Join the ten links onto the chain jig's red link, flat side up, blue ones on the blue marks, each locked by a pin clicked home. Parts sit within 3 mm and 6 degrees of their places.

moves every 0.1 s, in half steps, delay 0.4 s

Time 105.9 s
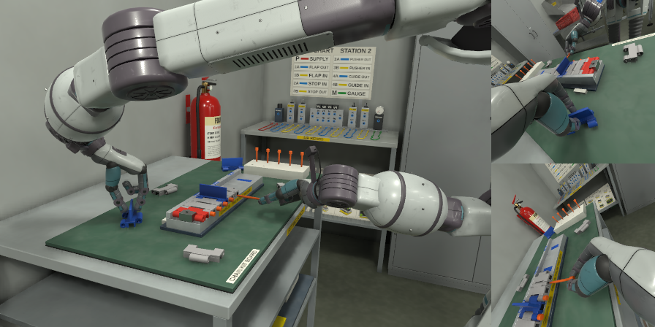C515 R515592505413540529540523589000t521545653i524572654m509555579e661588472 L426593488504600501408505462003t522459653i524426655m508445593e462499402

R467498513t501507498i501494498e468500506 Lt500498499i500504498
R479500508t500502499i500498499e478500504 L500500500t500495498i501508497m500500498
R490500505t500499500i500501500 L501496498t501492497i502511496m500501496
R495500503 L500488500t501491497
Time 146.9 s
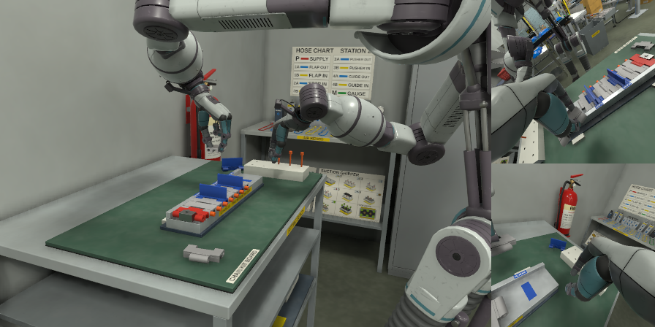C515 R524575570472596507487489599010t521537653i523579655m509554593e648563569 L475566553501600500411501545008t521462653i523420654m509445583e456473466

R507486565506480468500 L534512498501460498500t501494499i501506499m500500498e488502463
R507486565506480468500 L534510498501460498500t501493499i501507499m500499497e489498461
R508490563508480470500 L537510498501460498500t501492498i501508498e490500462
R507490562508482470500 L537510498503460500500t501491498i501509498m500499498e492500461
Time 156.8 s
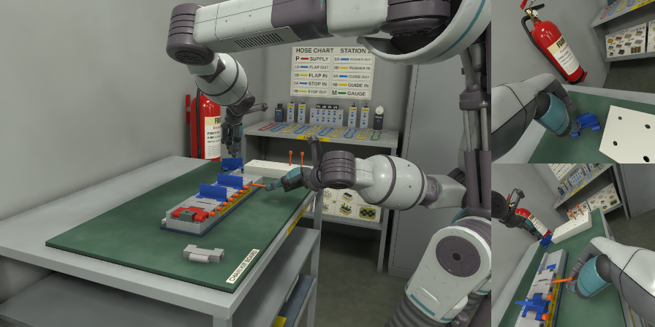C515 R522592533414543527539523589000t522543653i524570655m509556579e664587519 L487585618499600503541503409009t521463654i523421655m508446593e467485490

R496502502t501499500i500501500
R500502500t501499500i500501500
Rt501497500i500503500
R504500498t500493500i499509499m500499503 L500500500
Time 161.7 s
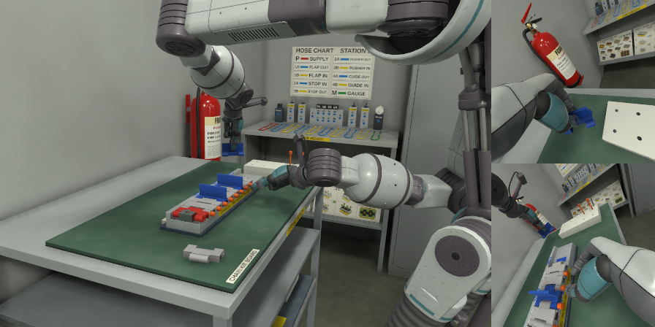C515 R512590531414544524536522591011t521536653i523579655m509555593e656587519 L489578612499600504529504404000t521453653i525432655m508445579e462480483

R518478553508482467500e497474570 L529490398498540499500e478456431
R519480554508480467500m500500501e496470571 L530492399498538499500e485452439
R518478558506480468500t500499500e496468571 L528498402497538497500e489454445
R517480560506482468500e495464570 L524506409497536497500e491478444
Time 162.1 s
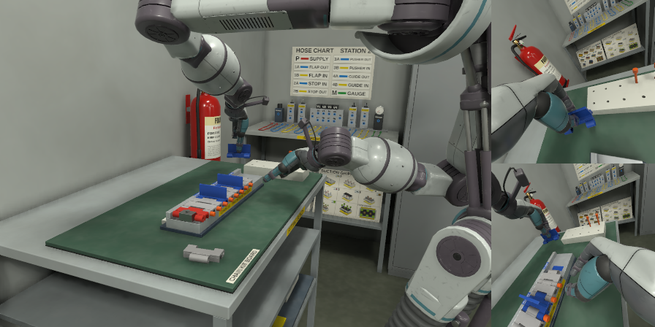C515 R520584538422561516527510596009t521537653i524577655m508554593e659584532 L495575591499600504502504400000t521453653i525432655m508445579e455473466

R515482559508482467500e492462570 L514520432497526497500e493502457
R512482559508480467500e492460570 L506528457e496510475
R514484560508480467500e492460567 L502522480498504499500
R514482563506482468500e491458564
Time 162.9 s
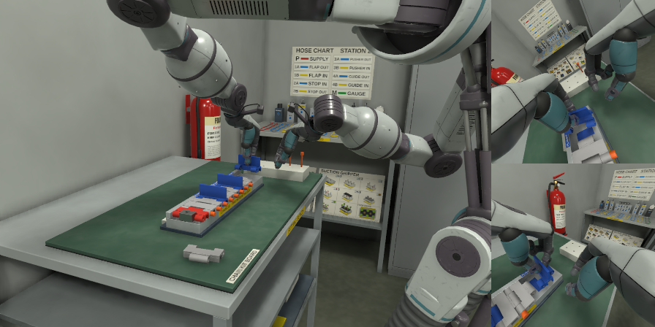C515 R527578559452587508502493600010t521537653i524579655m508555593e657570560 L503578561502600504464504407000t521453653i525432655m508445579e451467445

R514484557506480468500
R512486559506482468500
R514486557506482468500
R512486556506482468500
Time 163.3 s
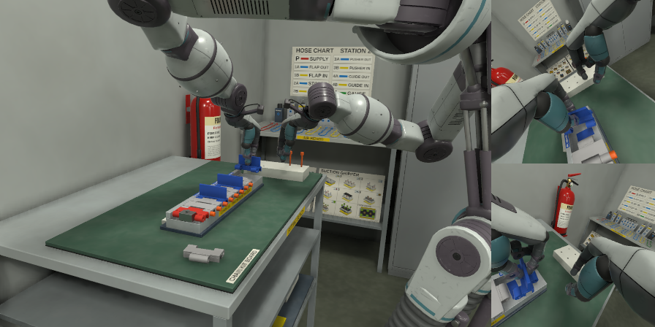C515 R531575572472596508487488599010t521537653i524579655m508555593e655560573 L504578561502600504464504407000t521453653i525432655m508445579e451466445

R512488556506480468500e493448544
R513490554508480467500
R513492552509482468500
R512494550508482470500
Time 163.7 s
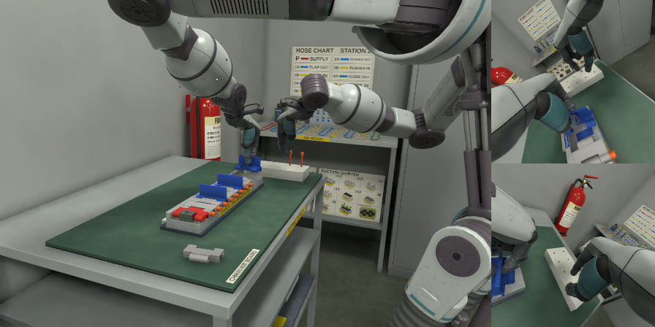C515 R535572585497599511469489594010t521537653i524579655m508555593e653551582 L504578561502600503464504407000t521453653i525432655m508445579e451466446

R510500546506480468500
R511506542505482470500
R509520532504488480500
R506526524504494490500
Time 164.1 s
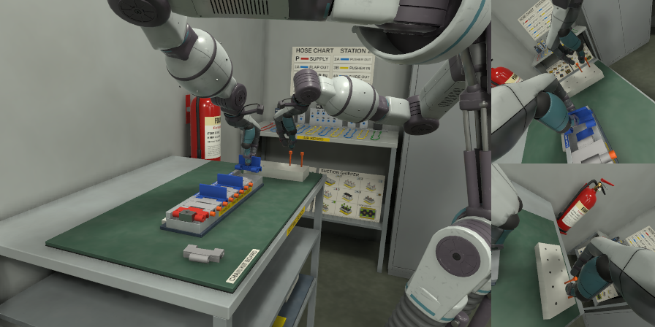C515 R539569597518597518455492589010t521537653i524579655m508555593e651541590 L504578561502600503464504407000t521453653i525432655m508445579e451466446

R504520511
R502506504
hold
hold
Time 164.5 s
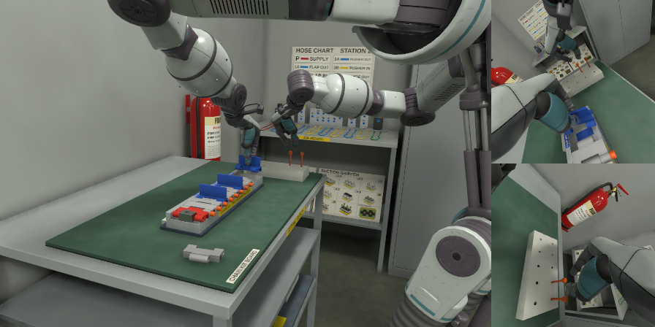C515 R542571606534591525444499583010t521537653i524579655m508555593e650535594 L504578561502600503464504407000t521453653i525432655m508445579e451466446

hold
hold
L500498500
L502496501t502491498
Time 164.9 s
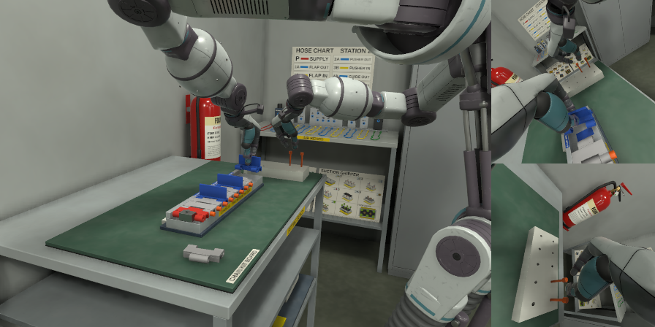C515 R542573608535590526443499582010t521537653i524579655m508555593e650535594 L504578561502600503464504407000t521453653i525432655m508445579e451466446

hold
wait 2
R502520501 L498510499502502501500e498512496
R502538504t500501500i500499500e508506497 L495520496e500522494
R503538503t500505500i500496500 L497532495500502500500e500528497
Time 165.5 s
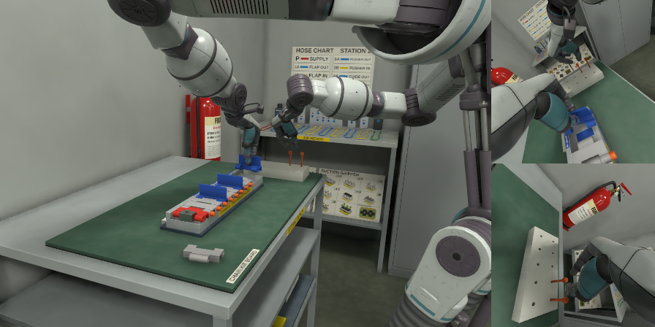C515 R542573608535590526443499582010t521537653i524579655m508555593e651535594 L504577561502600503464504407000t521453653i525432655m508445579e451466446

R499516502 L495528496
Ri500495500 L494524492
Rt500504500i501495500 L492518488t501494498i501507498
Rt500504500i501495500 L490506494500498500500t500498499i500502499
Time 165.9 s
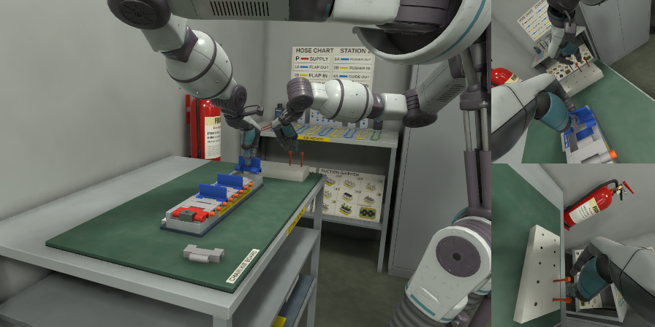C515 R542576608535590526443499582010t521537653i524579655m508555593e651536593 L504579561501600504463504407000t521453653i524431655m508445579e451468445

Ri501495500 L490502499500496500500t500501500i500499500
Rt500501499i500498499 L492500503500496500500
Rt501505498i501494498m500500497 L496500502500496500500t500501500i500499500
Rt501509497i501492497m500499496 L498498499500496500500t500501500
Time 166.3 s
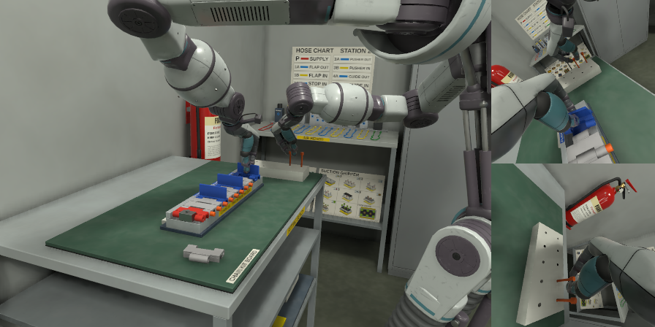C515 R542579608535590526443499582002t522542653i524574655m508555593e652536593 L502585559502600503462504408000t521453653i524431655m508445579e451471444

R500494500 L498498496500494500500t500503500i500497500
R500480500i501492497m500500496 L488500489500490500500t500506500i499493500m500501503
R500464500m500500496 L479504482500486500500t500507500i499493500m500500505
R500444500m500500496 L477504480500484500500m500503507
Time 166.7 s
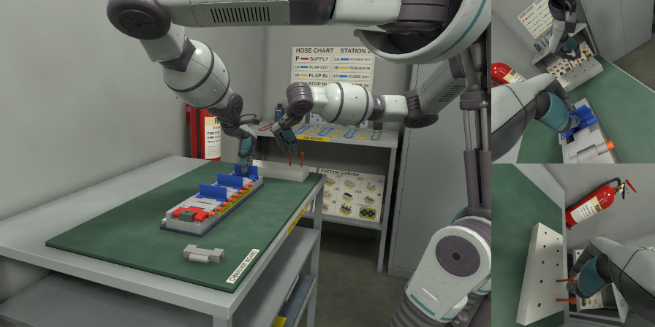C515 R542579608535590526443499582000t521542653i524572655m508555593e652536593 L501585559502600503464504407000t521454653i524430655m508445579e451472443

R500430497499500502500t501509498m500500496 L481502486500486500500i499497500m500500508
R505438488497508513500 L488500492
R511464475494514522500m500500496e521506497 L494500498i500500499m500499505
R513486467493520529500 L500494503t500501500
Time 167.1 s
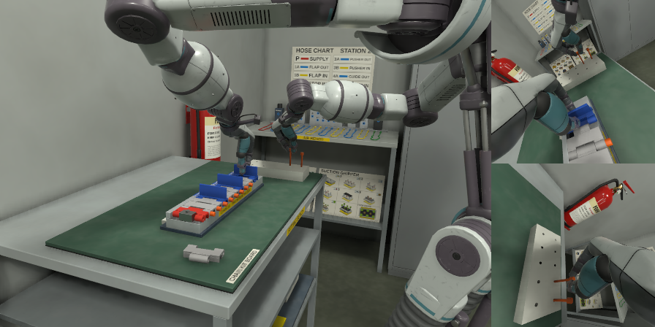C515 R542576608535590526443499582000t521543653i524571654m508554587e651535594 L499585557502600503471504404004t521459653i524424655m508445581e450475439

R509496463494520532500t503509497m500500496 L503482508m500500503
R503504457494520532500 L503456508
R500510455494520532500 L503436505500496500500t500503500i499497501m500500502e498466490
R500512452494520532500i501492498m500502499 L498432493500486500500t500506500i499494500e498474472
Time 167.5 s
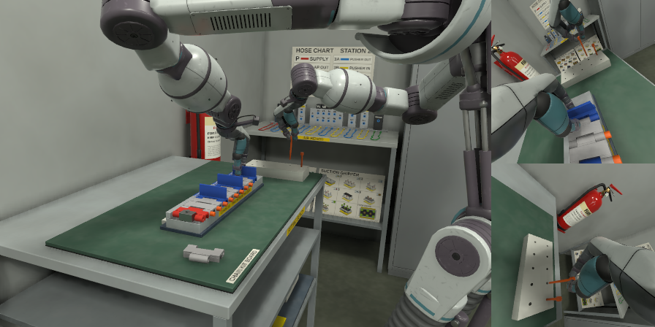C515 R543565606530592523445497584000t520544653i524571654m509554584e653534595 L496585555502600503477504403008t521462653i523420655m509446589e450477434

R501516450494520532500 L497444476500474500500t500508500i499492500e498494453
R498518451494520532500 L492462464500466500500
R497516449494520532500 L490476457500462500500
R498518448494520532500e523542459 L488488453498460499500
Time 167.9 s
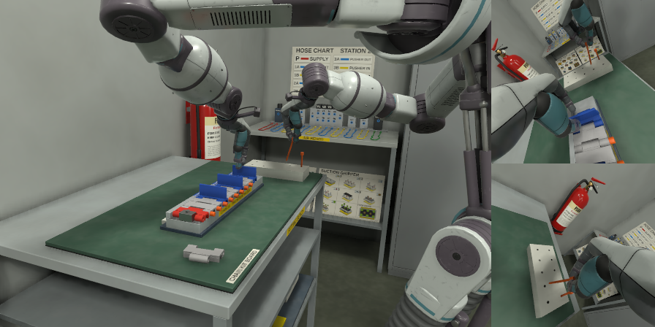C515 R543564598511598516459490591000t521544653i524571654m509554579e658542589 L496579556501600504477504403008t521463653i523421654m509446592e450473434

R500520449495520533500 L490494448498460499500
R498520451495520533500 L489498445500462500500
R498522448494520532500 L489502443499462502500
R498520448494520532500 L488502441499462502500
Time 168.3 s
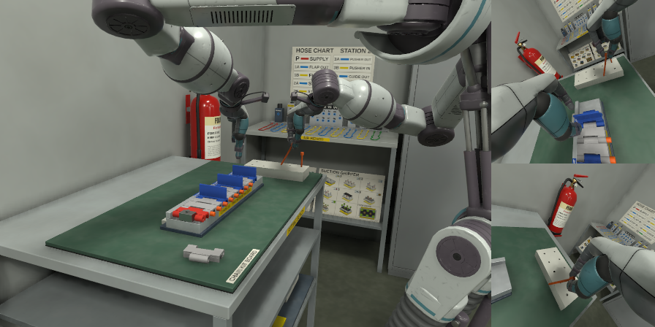C515 R542568586487599510477487597000t521544653i524571655m509556579e663551581 L495568550501600504500504400020t521470653i522413654m509446593e450474423

R497520446494520532500e520542443 L488504441500462500500
R498522448494520532500e522540442 L487506438498462499500
R497522446495520533500e520540438 L487508438497462500500
R498524445495520533500e520540432 L487508438497462500500
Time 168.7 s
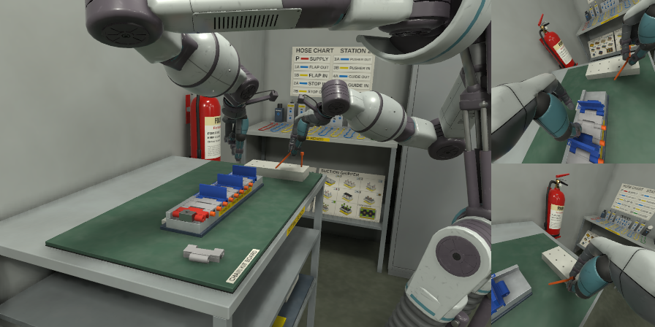C515 R541572576466594509494489599000t521544653i524571655m509556579e668560571 L493568539500600504528503404021t521471653i522413654m509446593e451478411

R497522446494520532500e518538431 L487508438497462500500
R495522448492520533500e518536428 L489506437497462500500
R495522448494520534500e516534427 L489508437497460500500
R495524448495520533500e516532427 L487510436497460500500
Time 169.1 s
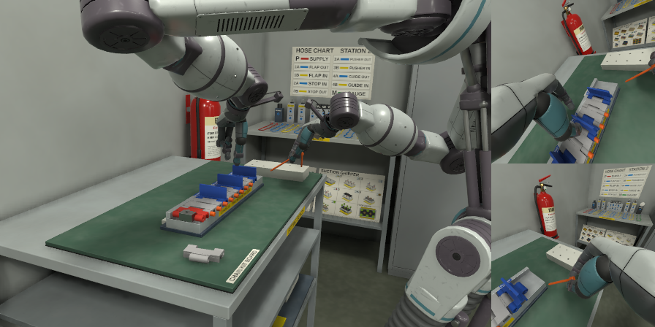C515 R540575566449585510508493599000t521544653i524571655m509556579e672569559 L490568528500600504551503414021t521471653i522413654m509446593e453480402

R494526449494520532500e512530426 L486508437497462500500
R493526454494520532500e509526426 L486508437497462500500
R493528454494520532500e508524427 L487510438497462500500
R487530457495520533500e503522430 L489508445497468500500
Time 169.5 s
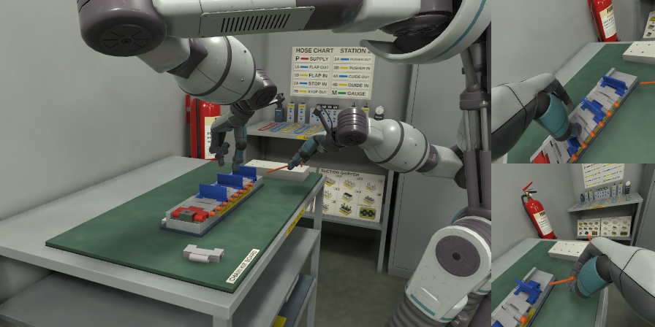C515 R539579554430570515524503597000t521544653i524571655m509556579e676576544 L488569513500600503575502434021t521471653i522413654m509446593e455481395

R482536463494520532500e496520435 L492508458497476500500
R477538477497512521500 L496504478497486500500
R475536489499506510500t503508498 L498502493
R484524497
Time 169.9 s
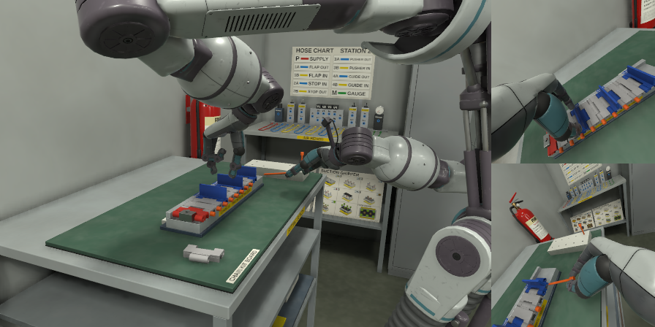C515 R537584544419553523536515592000t521544653i524571655m509556579e678582529 L485571500499600503590502457021t521471653i522413654m509446593e458482389

hold
L502500501500500500500
hold
hold
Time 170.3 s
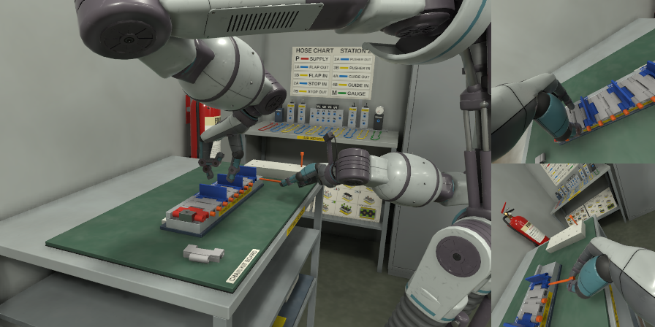C515 R533591539414541530541523588000t521544653i524571655m509556579e676585519 L484572494499600502595501468021t521471653i522413654m509446593e458482387

hold
R495500503498500496500 L496504489500490500500
R489500506497502495500 L496506478500480500500
R486498507 L492510464500470500500
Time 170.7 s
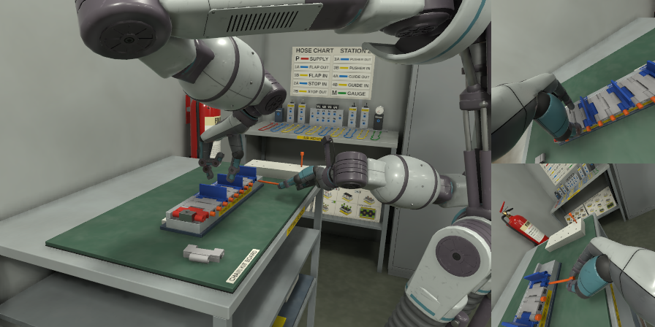C515 R532592539414541530541523588000t522544653i524571655m509556579e676585519 L484572494499600502595501468021t521471653i522413654m509446593e458482387

R488500505 L490512454498466499500
R485500505e482502505 L488514444498464499500
R479500508e476502509 L488514441498464499500
R474500512e472502507 L486516440498462499500
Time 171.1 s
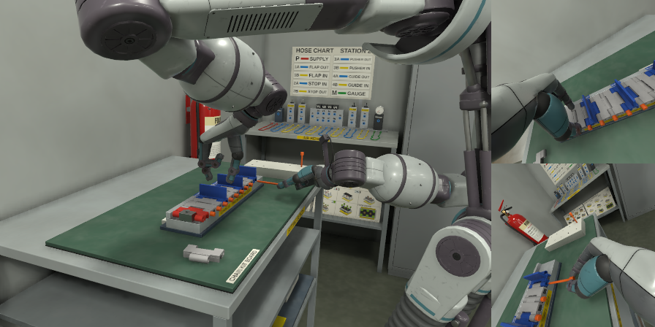C515 R531592539414542530542523588000t522544653i524571655m509556579e674586518 L484572493499600502596501472021t521471653i522413654m509446593e458482387

R470500513e469502505 L486514440497462500500
R467500513e466502505 L486514440497464500500
R467500513t502506498i501494498e466502505 L486516437497464500500
R476498509t500502499i500498499e476500503 L486516437498464499500
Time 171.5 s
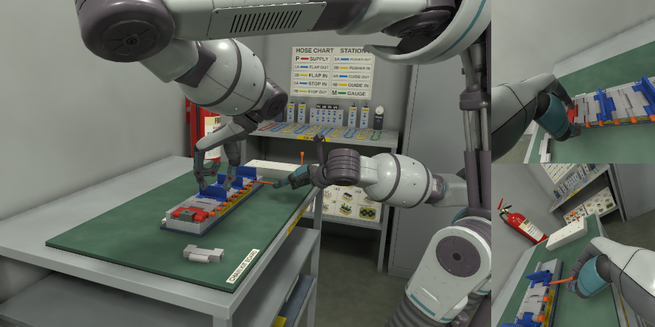C515 R527592540415543530543523587000t522544653i524571655m509556579e670586519 L481575481500600502600500499021t521471653i522413654m509446593e460482383

R489500504t500499500i500501500 L486516437498464499500
R493500502 L486514440498464499500
R496502502t501499500i500501500 L486516440497464500500
Rt501499500i500501500 L485516441497464500500
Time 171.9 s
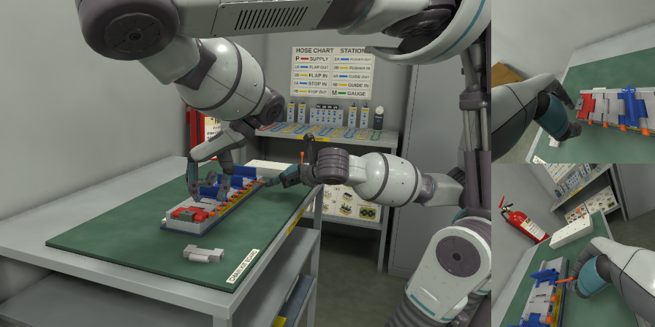C515 R521592543415543530543523587000t522544653i524571655m509556579e664587520 L479578469500600501597500526021t521471653i522413654m509446593e462482378

R500500500t500497500i499503500 L486520443498464499500
R504500498t500493500i499508500m500498503 L489524445498462499500
R510502495i499507500m500499504 L490528451498466499500
R530502487m500499509 L492534464498478499500
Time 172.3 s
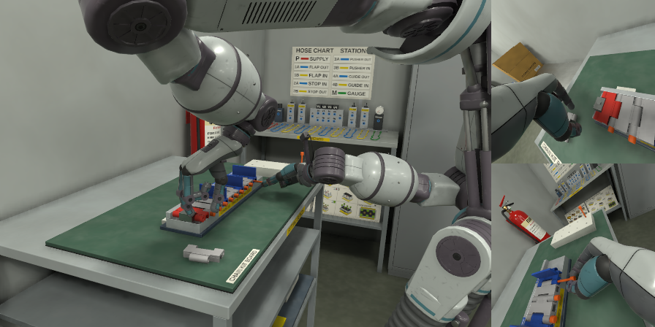C515 R519592544415543530543523587002t521543653i524573655m509556579e662587520 L477581457500600501588499547021t521471653i522413654m509446593e465480372

R547500480m500501506e543498493 L496536478497490500500
R540500485m500500504e535498496 L499524492499496502500
Rm500500503e513498501 L498508499
R502500501m500500503
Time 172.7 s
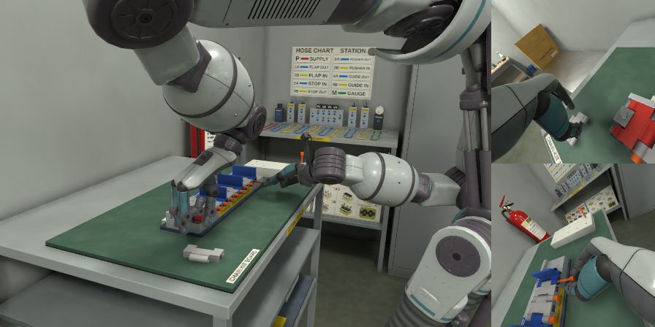C515 R520592544415543530543523587008t522538653i523578655m509555580e663587520 L474585445501600500573499568021t521471653i522413654m509446593e468478367

hold
Rm500500503
hold
R495496493500498500500m500500502 L502512501
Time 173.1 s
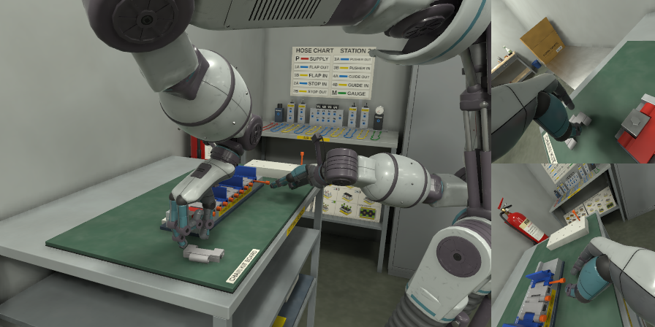C515 R527592541415543530542523588012t522535653i523581655m509555587e669586519 L473591441500600500567500574021t521471653i522413654m509446593e467479368

R487492481500492503500m500500502 L503532503
R481490476500490503500 L503542500t500495500i500502500
R482492484502492501500 L500532500t500494500i500504500
R480496496502496501500e488498511 L500516500500496500500
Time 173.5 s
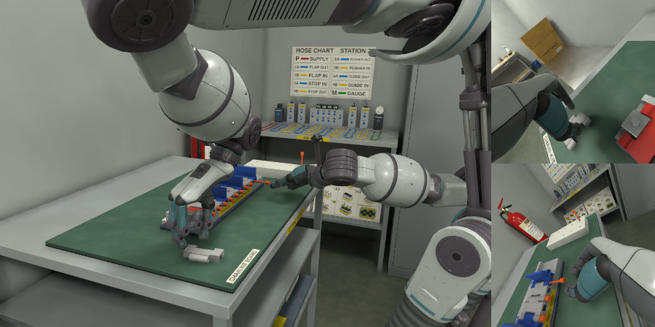C515 R527592541415543530543523587012t522535653i523581655m509555591e670586519 L473591441501600500567500574021t521471653i522413654m509446593e467479368

R478500504e481498513 L502506501500492500500t500495500i500504500
R471500512 L502500501500488500500t500496500i500504500
R466502515 L500500500500488500500t500496500i500504500
R456500517 L497500500500490500500t500496500i500504500
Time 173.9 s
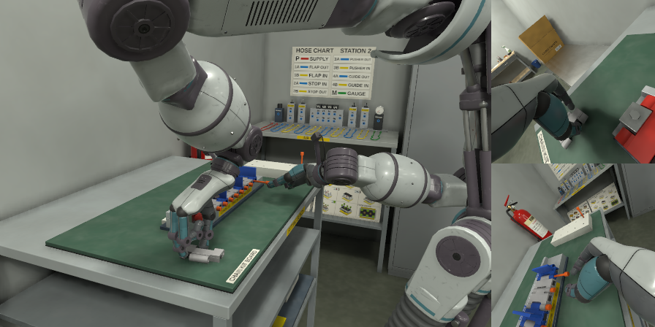C515 R524590537413542526538523590012t522535653i523581655m509555593e668587519 L473598441501600499567500574017t521467653i523415655m509446593e466482371

R453500517i500501500 Lt500501500i500502500
R456500517e464500514 Lt500497499i500503499m500500499
R463500515 L498500499t501493498i501506498m500500497
R474500512i500501501 L500494500t501494499i501504499m500501496
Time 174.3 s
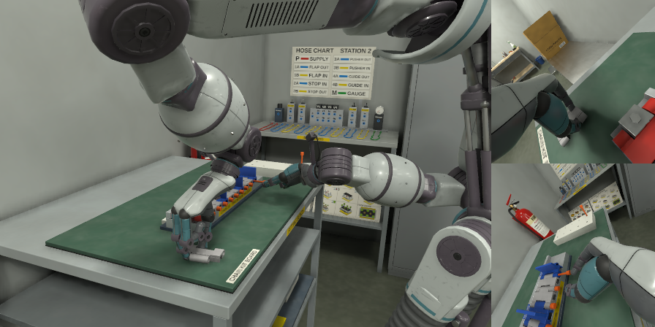C515 R519590538413542526538523590012t522535653i523580655m509555593e664587520 L474598442500600500562500578010t521463653i523419655m509446593e465483373

L499488502t501495499m500500496
L497476500m500500496
R483500507 L497462500t501496499m500500496
L498450511501508498500
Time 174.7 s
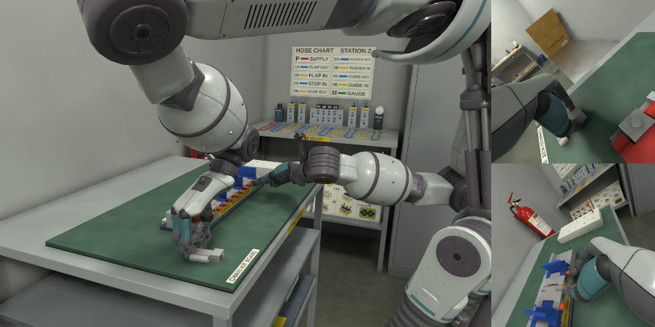C515 R512591541413542526538523590012t522535653i523581654m509555593e657587521 L474598441500600500560500580009t521462653i523420655m509446592e465483373

L502448528498522499500m500499497
L503456548498534499500
L505468561500538500500i500504499
L503476569500540500500e482502532
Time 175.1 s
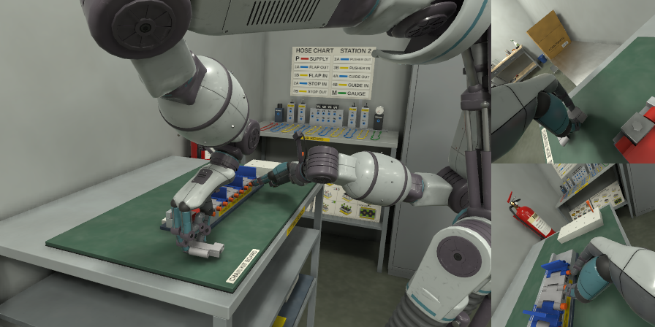C515 R512591541413542526538523589012t522535653i523581655m509555593e657587520 L474593441500600500560500580008t521462653i524420655m509446587e466481370

L505480573500540500500
L505482579500542500500
L507484580500542500500
L505484582501540498500
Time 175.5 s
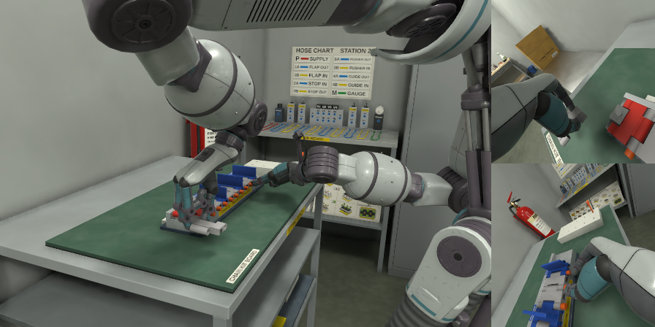C515 R512590541413542526539523589013t522535653i523581655m509555593e657587520 L475584448501600499573500568009t522462653i524420655m509445584e466480371

L507484583501540498500t501495499i501505499m500500499
L507486583501540498500t501494499i501506499m500500498
L507484583500540500500t501493498i501507498m500500497
L507484583503540500500t501492498i501508498m500500497
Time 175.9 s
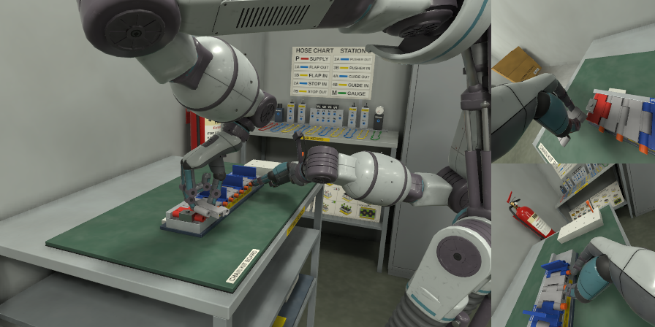C515 R512591541413542527539523589012t522535653i523581655m509555593e656587520 L476579465500600499591500541009t522462653i523420655m509445584e461481380

L505484582503540500500t501491498m500499497e487494542
L505484582503540500500
Ri500501500 L507484583501540498500i501508498
L508486582501540498500
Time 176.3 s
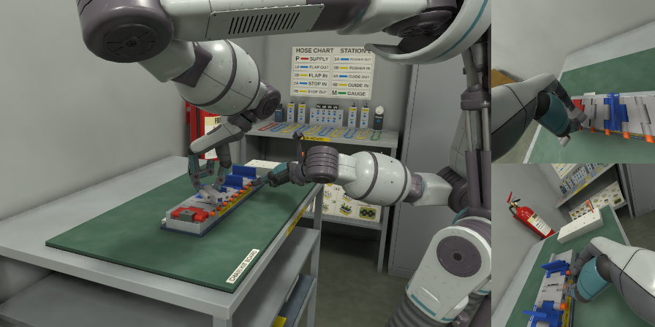C515 R512591541413542527539523589012t522535653i523581655m509555593e656587520 L478576480501600499599500517008t522461653i524420655m509445583e458483389

L507486580501540498500
L505486579501540498500
L505484576501540498500
L505486573503540500500e493488529
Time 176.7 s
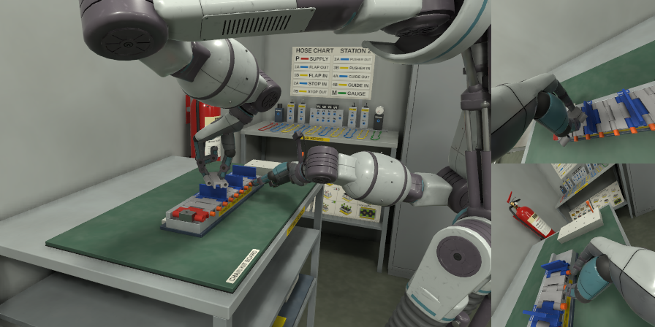C515 R512591541413542527539523589012t522535653i523581655m509555593e656587520 L480572497500600499599500488008t522461653i523421655m509444579e455483398

L505488571503540500500
Ri500501501 L503488561501534498500
L502490549501524498500
L499494531501514498500
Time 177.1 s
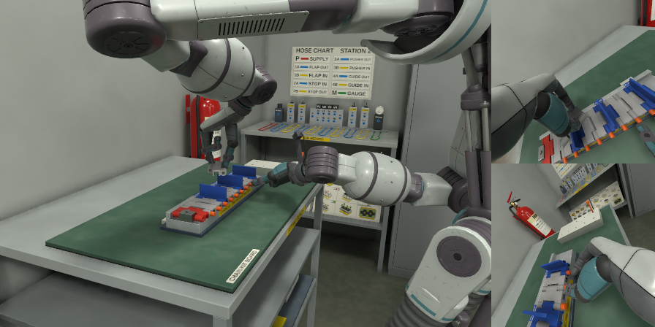C515 R512591541413542527539523589013t522535653i523581655m509555593e656587520 L482568515500600498590499457008t522461653i523421654m509444579e453482406

L498500514t501492498i501507499m500500499
Lt500495499i500504499m500501500
Lt500496499m500501502
L497502500501500498500m500501503
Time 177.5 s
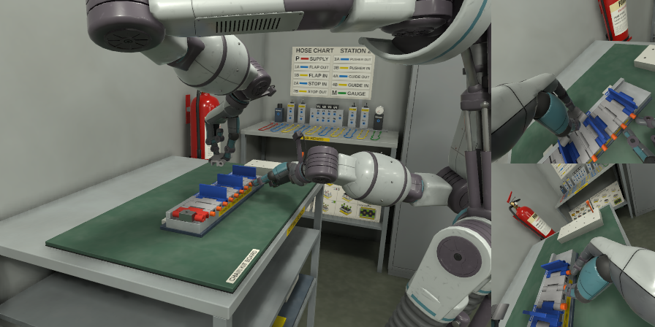C515 R512591541413542527539523589012t522535653i523581655m509555593e656587520 L483566527499600498578500438008t522461653i523421654m509444579e451480412

Lm500500504
hold
R495500503 L499502504500506500500
R512500495 L502504510500516500500
